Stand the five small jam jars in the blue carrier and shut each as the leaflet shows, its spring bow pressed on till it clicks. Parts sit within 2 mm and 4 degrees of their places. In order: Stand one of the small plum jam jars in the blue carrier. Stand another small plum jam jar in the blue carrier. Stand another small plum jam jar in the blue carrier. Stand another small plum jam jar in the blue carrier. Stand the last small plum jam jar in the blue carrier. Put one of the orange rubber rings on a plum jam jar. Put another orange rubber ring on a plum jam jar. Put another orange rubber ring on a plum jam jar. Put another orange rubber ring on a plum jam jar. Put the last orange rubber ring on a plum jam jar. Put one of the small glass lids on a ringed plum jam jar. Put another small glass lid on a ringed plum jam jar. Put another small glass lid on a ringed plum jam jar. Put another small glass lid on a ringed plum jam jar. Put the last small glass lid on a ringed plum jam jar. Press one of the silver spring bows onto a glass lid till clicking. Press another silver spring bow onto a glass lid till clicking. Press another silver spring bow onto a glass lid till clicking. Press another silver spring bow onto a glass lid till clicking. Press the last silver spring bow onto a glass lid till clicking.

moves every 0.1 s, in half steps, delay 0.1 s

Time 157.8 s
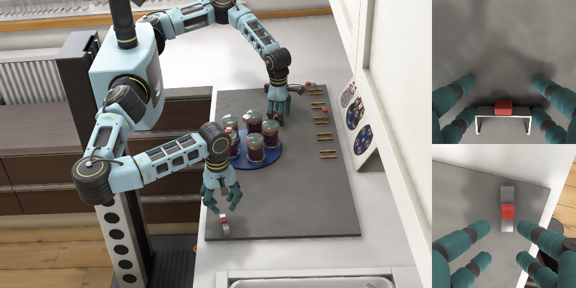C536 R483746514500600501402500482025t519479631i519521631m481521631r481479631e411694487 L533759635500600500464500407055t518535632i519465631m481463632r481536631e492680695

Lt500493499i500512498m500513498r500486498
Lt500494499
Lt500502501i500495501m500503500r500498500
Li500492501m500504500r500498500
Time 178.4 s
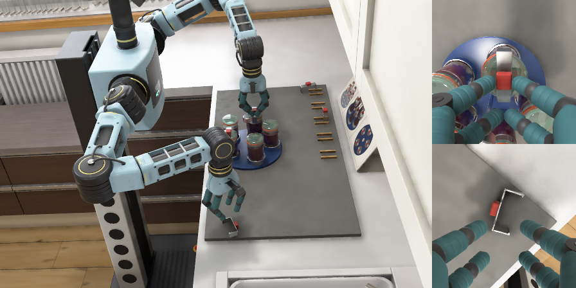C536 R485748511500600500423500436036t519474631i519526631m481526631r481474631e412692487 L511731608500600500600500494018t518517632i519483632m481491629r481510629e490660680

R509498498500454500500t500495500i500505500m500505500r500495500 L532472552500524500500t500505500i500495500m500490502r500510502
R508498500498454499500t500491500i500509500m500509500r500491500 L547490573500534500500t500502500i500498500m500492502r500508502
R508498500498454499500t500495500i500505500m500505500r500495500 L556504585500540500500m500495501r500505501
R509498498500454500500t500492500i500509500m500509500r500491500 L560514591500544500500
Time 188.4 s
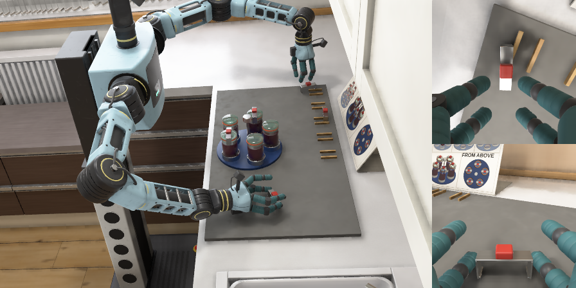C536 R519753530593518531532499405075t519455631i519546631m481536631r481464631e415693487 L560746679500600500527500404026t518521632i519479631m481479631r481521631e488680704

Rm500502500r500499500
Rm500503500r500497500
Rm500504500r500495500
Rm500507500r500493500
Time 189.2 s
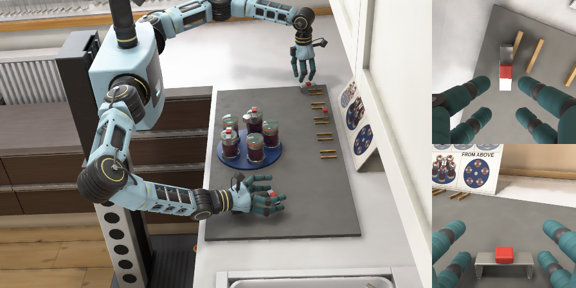C536 R519754530593518531532500405075t519454631i519546631m481545631r481456631e415693487 L560746679500600500527500404026t518521632i519479631m481479631r481521631e488680704

R496488499499500502500
R488468497499500504500e460494502
R483448495498500508500
R477438494497500510500
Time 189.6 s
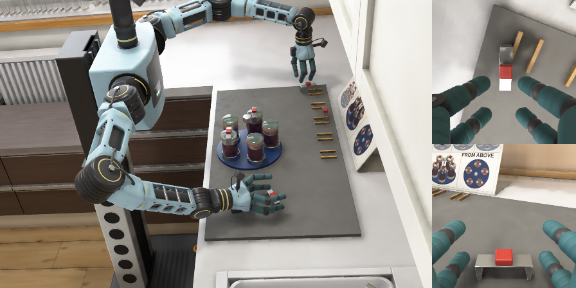C536 R518752529593519531532500405075t519454631i519546631m481546631r481455631e412693487 L560746679500600500527500404026t518521632i519479631m481479631r481521631e488680704

R483440495495504511500t500510500i500489501m500490500r500510500e443486512
R490460499496510515500t500511500i500487501m500489500r500511500
R497480505495516519500t500510500i500489500m500489500r500511500
R500492508494522523500t500503499i500495499m500495499r500505499
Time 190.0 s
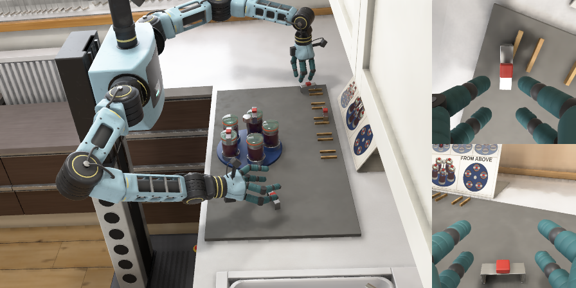C536 R515742528592526528529500404061t519462631i519539632m481539632r481461632e402691489 L560746679500600500527500404026t518521632i519479631m481479631r481521631e488680704

R500498508493526527500t500501500m500499500r500501500
R498500506495526528500t500503499i500496499m500496499r500504499e545454494
R497500505497524526500t500501500i500499500m500499500r500501500
R497498505498522524500
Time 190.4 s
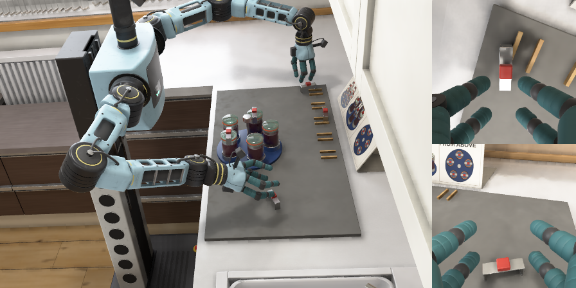C536 R516741529590540514515500401051t519466631i519533631m481534631r481466631e407683488 L560746679500600500527500404026t518521632i519479631m481479631r481521631e488680704

R498496508499524527500e572428503
R500496508499526527500e580428509
R503496513500526529500e581436514
R503496513502526530500e576446518
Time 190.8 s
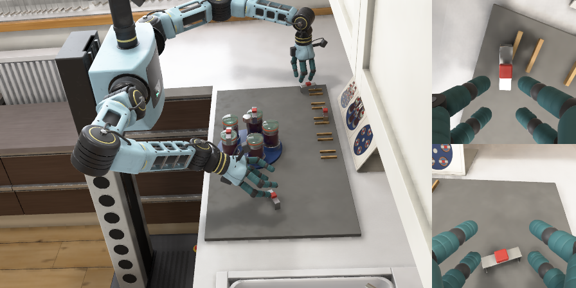C536 R515741529584554500500500400050t519467631i519533631m481533631r481467631e418672488 L560746679500600500527500404026t518521632i519479631m481479631r481521631e488680704

R501494513502528530500e572446524
R501494511504528530500e572436534
R502494509506528531500e572424546
R502494509508528531500t500503500i500497500m500496500r500504500e569416560
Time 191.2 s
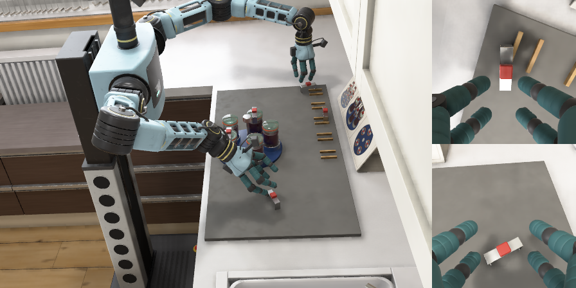C536 R516741530570570486481500402050t519467631i519533631m481533631r481467631e434658494 L560746679500600500527500404026t518521632i519479631m481479631r481521631e488680704

R502496509509530529500t500512500i500488500m500488500r500512500e564430561
R502500509509534527500t500509500i500492500m500491500r500508500
R502502507510538525500t500504499i500494499m500494499r500506499
R500504506512538524500t500502500i500498500m500498500r500502500
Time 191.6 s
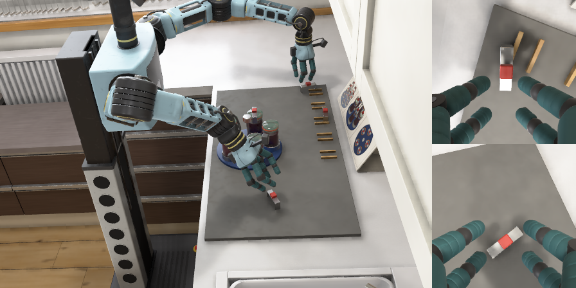C536 R516741531552582478462499407033t519476631i519525631m481525631r481475631e444648504 L560746679500600500527500404026t518521632i519479631m481479631r481521631e488680704

R500506506515538523500t500502499i500497499m500497499r500503499e538506514
R501506504515538523500t500506499i500492498m500492498r500508498e531522500
R501506504517538521500t500500501i500499500m500499500r500501500
R501506502517538521500t500502500i500496499m500496499r500504499e528524497
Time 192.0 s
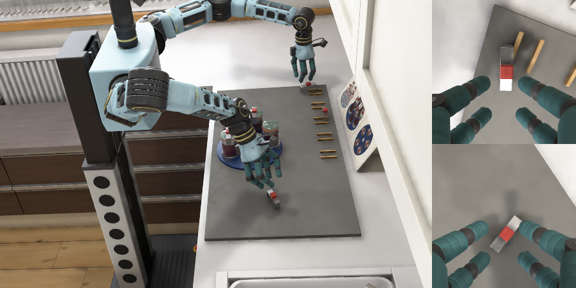C536 R516742532537589475444500417027t519478630i519521630m481521630r481479630e448649505 L560746679500600500527500404026t518521632i519479631m481479631r481521631e488680704

R501506502518538519500t500499501i500501501m500501501r500499501e523532490
R499506502520538518500t500504499i500495499m500495499r500505499
R499506502520538518500t500500501i500502501m500502501r500498501
R499506502521538516500t500499500i500502501
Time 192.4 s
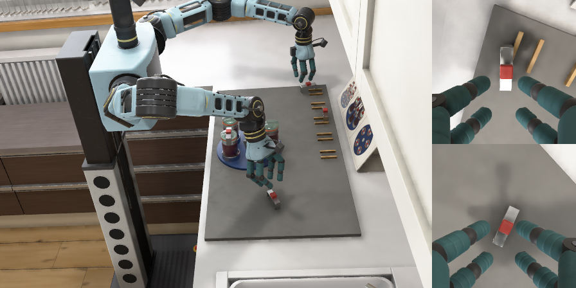C536 R517744533520596478426500433023t519480631i519519630m481519630r481481630e452653504 L560746679500600500527500404026t518521632i519479631m481479631r481521631e488680704

R501506502523538514500
R501506502524538513500
R499506502524538511500
R499506502524536511500
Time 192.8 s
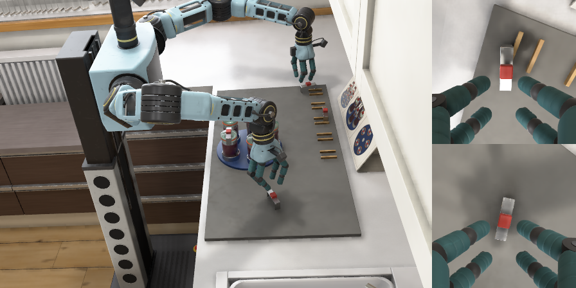C536 R517745534505599490411500454026t519479631i519520631m481521631r481479631e455657503 L560746679500600500527500404026t518521632i519479631m481479631r481521631e488680704

R499504502519526507500
R498502499
R498500499502506501500
hold
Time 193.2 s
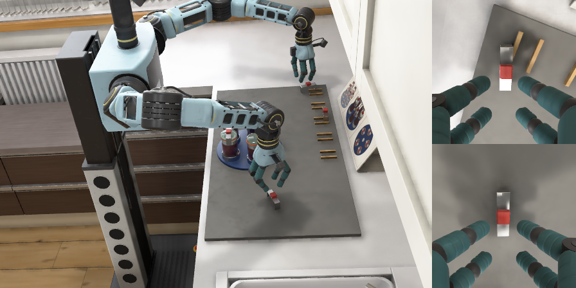C536 R517746534500600500405500467026t519479631i519521631m481521631r481479631e454659502 L560746679500600500527500404026t518521632i519479631m481479631r481521631e488680704

hold
R498518501
R499536502
R499542502
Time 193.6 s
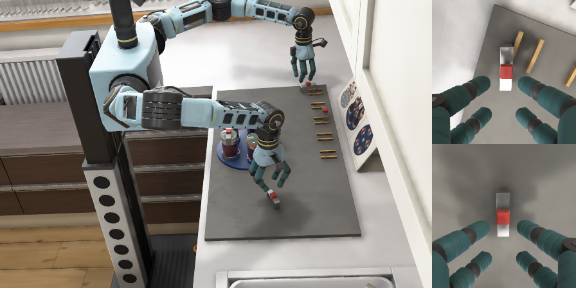C536 R517747534500600499405500468026t519479631i519521631m481521631r481479631e455660502 L560746679500600500527500404026t518521632i519479631m481479631r481521631e488680704

R499534502
R498520501
hold
hold
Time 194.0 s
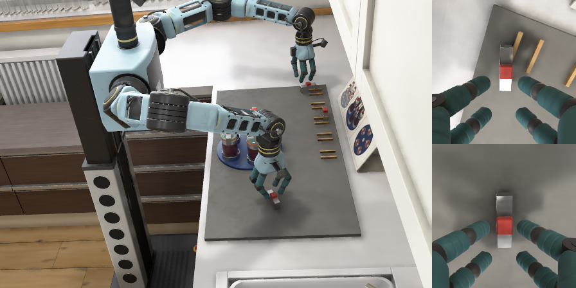C536 R517754534500600499405500468026t519479631i519521631m481521631r481479631e458662503 L560746679500600500527500404026t518521632i519479631m481479631r481521631e488680704

hold
R498498499t500504500i500496500m500496500r500504500
hold
Rt500504500i500496500m500496500r500504500
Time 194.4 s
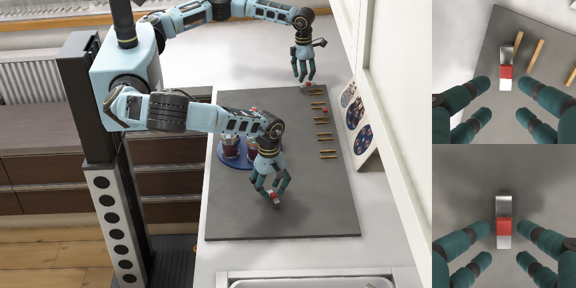C536 R517754534500600499405500468024t519479631i519520631m481520631r481480631e457662503 L560746679500600500527500404026t518521632i519479631m481479631r481521631e488680704

Rt500504500i500496500m500496500r500504500
Rt500504500i500496500m500496500r500504500
Rt500504500i500496500m500496500r500504500
Rt500499500i500501500m500496500r500504500
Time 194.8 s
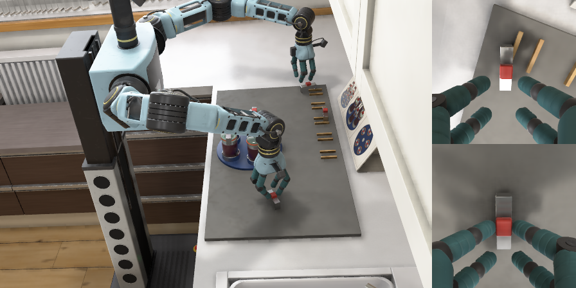C536 R517754534500600499405500468015t519485631i519515631m481515631r481485631e457662503 L560746679500600500527500404026t518521632i519479631m481479631r481521631e488680704

Rt500501500i500499500m500499500r500501500
Rt500504498i500493497m500496498r500504498
Rt500507498i500489496m500492497r500508497
hold
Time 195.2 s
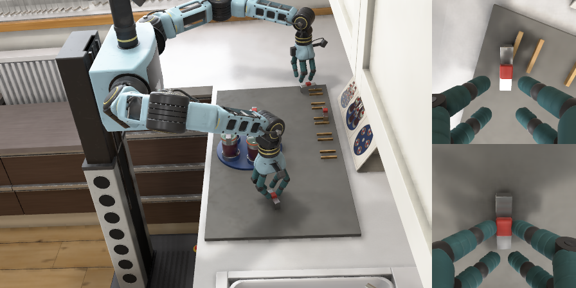C536 R517754534500600499405500468013t519486631i519514631m481511630r481489630e457662503 L560746679500600500527500404026t518521632i519479631m481479631r481521631e488680704

R498492501t500506498m500495498
R498482501
R498472499
R498466499
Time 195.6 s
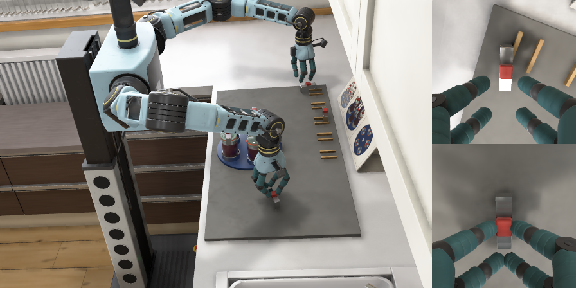C536 R517752534500600499405500468012t519486631i519514631m481507629r481493629e457661503 L560746679500600500527500404026t518521632i519479631m481479631r481521631e488680704

R498474501
R498486501
hold
hold
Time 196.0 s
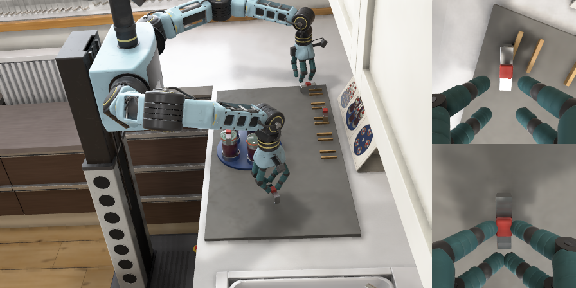C536 R517748534500600499405500468012t519486631i519514631m481507629r481493629e455660502 L560746679500600500527500404026t518521632i519479631m481479631r481521631e488680704

hold
hold
hold
R496498499
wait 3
R495486509500502500500
R494472521500506500500
R490456543500512500500
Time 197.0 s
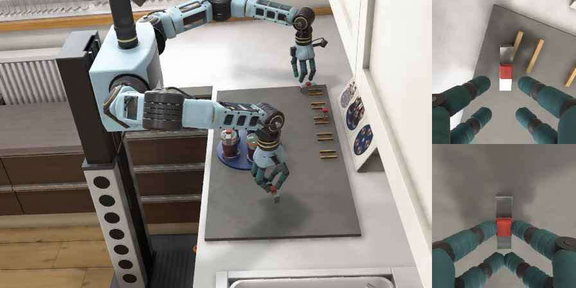C536 R517747535500600499405500469012t519486631i519514631m481507629r481493629e455660502 L560746679500600500527500404026t518521632i519479631m481479631r481521631e488680704

R489444563500516500500
R484438581500518500500
R484436591500520500500e516476527
R482438599500522500500e522486527
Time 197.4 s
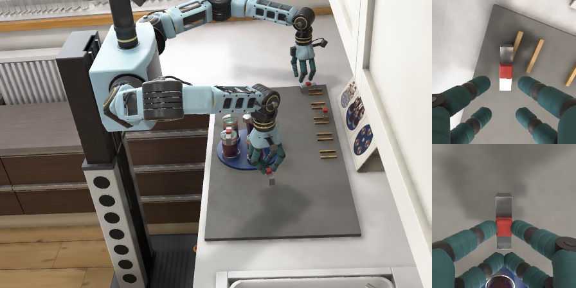C536 R515736548500600499402500480012t519486631i519514631m481507629r481493629e456654507 L560746679500600500527500404026t518521632i519479631m481479631r481521631e488680704

R481442601502522501500e527488530
R480448604502522501500e531482539
R480454606502522501500e536488543
R480466606502522501500e541494546
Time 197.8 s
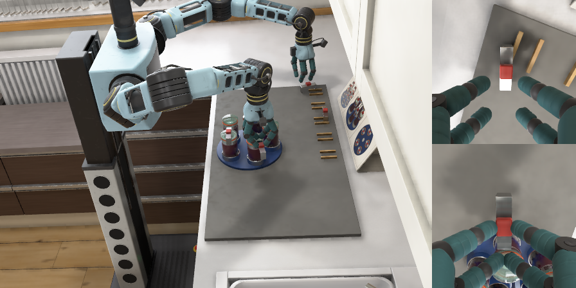C536 R512727566500600499400500493012t519486631i519514631m481507629r481493629e461651513 L560746679500600500527500404026t518521632i519479631m481479631r481521631e488680704

R482480599502520501500e541498546
R485500577502516501500e540508538
R490516553502512501500e535524522
R494516529502508501500e525526507
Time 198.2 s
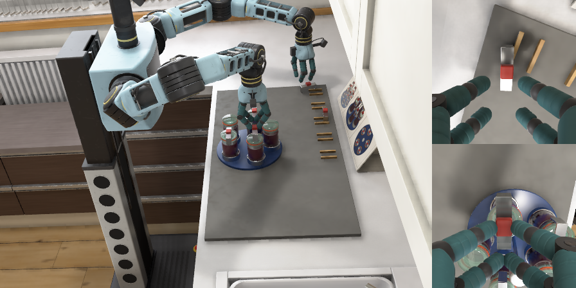C536 R509725580500600499400500503012t519486631i519514631m481507629r481493629e466650519 L560746679500600499527500404026t518521632i519479631m481479631r481521631e488680704

R497510512
hold
hold
hold
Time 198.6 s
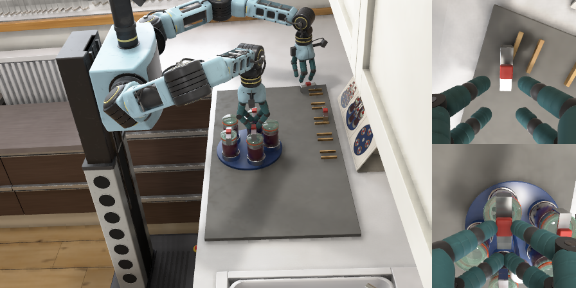C536 R509727582500600499400500506012t519486631i519514631m481507629r481493629e469653520 L560746679500600500527500404026t518521632i519479631m481479631r481521631e488680704

R498504499502500499500 L501518498500502500500
R498512499 L503536497502504501500
R499522498 L501542496
R499528498 L499534496501502498500
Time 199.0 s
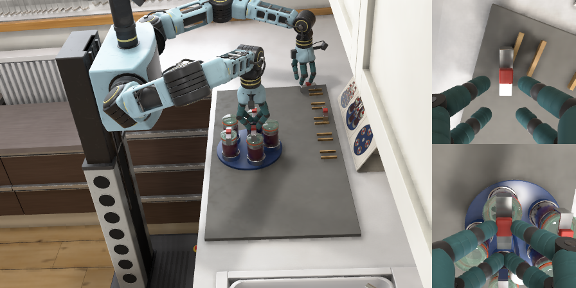C536 R509728582500600500400500506012t519486631i519514631m481507629r481493629e469654520 L561750679499600500526500403026t518521632i519479631m481479631r481521631e489682703

R498530499e512518501 L499520498
R498528501e512520501 Lt500494500i500506500m500505500r500495500
R498524499e512518501
R498520499e510514501 Lt500494500i500506500m500505500r500495500
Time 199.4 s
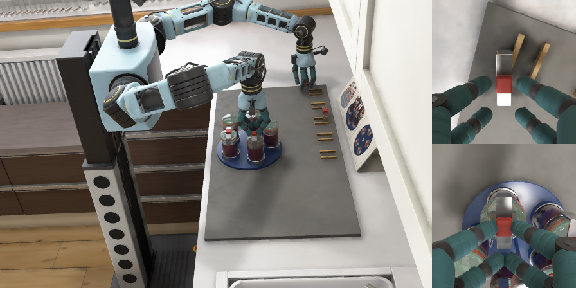C536 R509734582500600500400500506012t519486631i519514631m481507629r481493629e471657519 L561754679500600500525500403018t518517632i519483631m481482631r481518631e489684702

R498512499 Lt500494500i500506500m500505500r500495500
R496504499500502500500 L496498499t500495500i500506500m500505500r500495500
R496494499 Lt500499499i500501499m500505500r500495500
R497486497 L498496499t500496498i500505498m500502499r500498499
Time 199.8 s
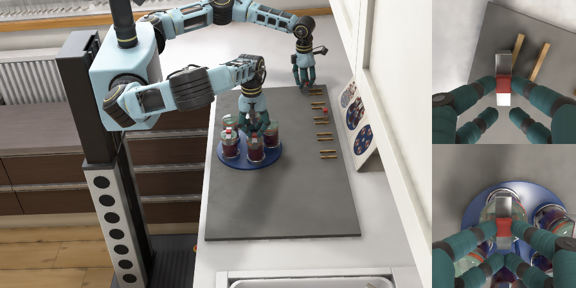C536 R509735583500600500400500506011t519486630i519514630m481507629r481493629e471657519 L561753679500600500525500403013t518514632i519485632m481487631r481513631e489684702

R499484498 L496486499t500492497i500511496m500506497r500494497
L496474499t500491497i500513496m500507497r500493497
L496468501i500512495
L496470499
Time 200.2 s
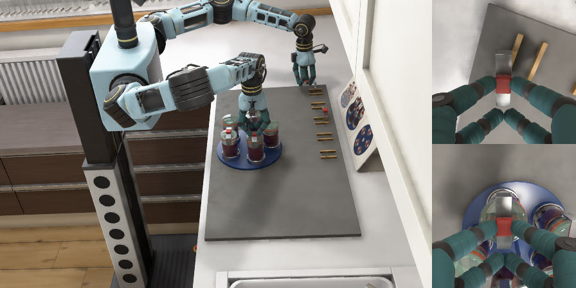C536 R509733582500600500400500506012t519486631i519514631m481507629r481493629e471657519 L561750679500600500525500403011t518513631i519485632m481493629r481507629e489682703

L496480499t500493497m500502499r500498499
hold
hold
L498498501
hold
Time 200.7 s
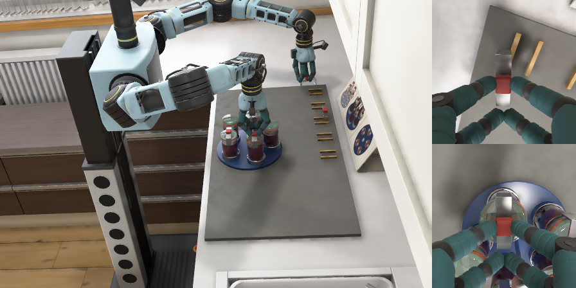C536 R509733582500600500400500506012t519486631i519514631m481507629r481493629e471657519 L561748678500600500525500403011t518513631i519485631m481493629r481507629e488681703

R496498501 L497498497
R496504499 L490494485500494500500
R498510499 L482490468500488500500
R498510499 L473482445500478500500
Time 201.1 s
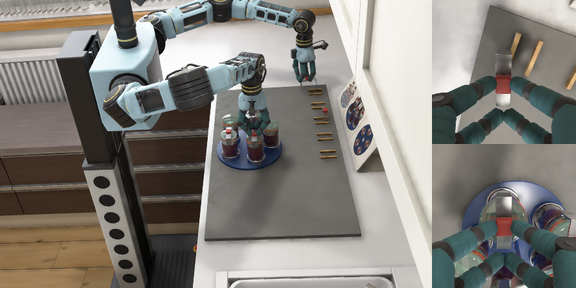C536 R509733582500600500400500506012t519486631i519514631m481507629r481493629e471657519 L561748678500600500526500403011t518513631i519485631m481493629r481507629e488681703

Rt500505498i500493497m500498499r500502499 L465476424500470500500
R496500499t500502500i500498500m500499500r500501500 L457468408500462500500
R496496499t500499500i500501500m500501500r500499500 L452466400500460500500
R496480499t500497500i500503500m500503500r500497500 L451462396499458502500
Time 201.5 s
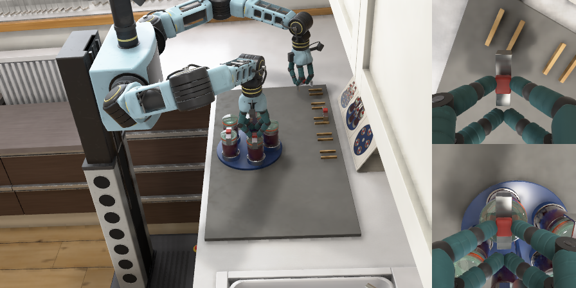C536 R509735582500600500400500506013t519486631i519515631m481507629r481493629e471657519 L555743664501600500545500411011t518513631i519485631m481493629r481507629e488677702

R495464495t500495500i500505500m500505500r500495500 L451462396499458502500
R493454471t500493500i500506500m500510501r500490501 L451460396499458502500
R490456444m500511502r500489502 L451460396500458500500
R486468413t500485500i500515500m500521502r500479502 L450460393498456499500e510470449
